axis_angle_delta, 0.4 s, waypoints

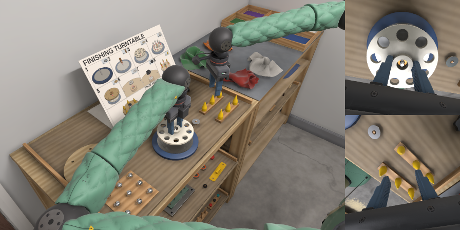R 740 -90 134, 0 0 -100, 93 -36 0, 48. L 694 146 92, 0 0 -100, 21 -98 0, 37. Camera 162 564 761, 59 -45 -67, -61 -80 0

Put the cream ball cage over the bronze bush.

right position: 0.0 0.0 0.0
left position: 0.0 0.0 -1.7; gripper: 0.0
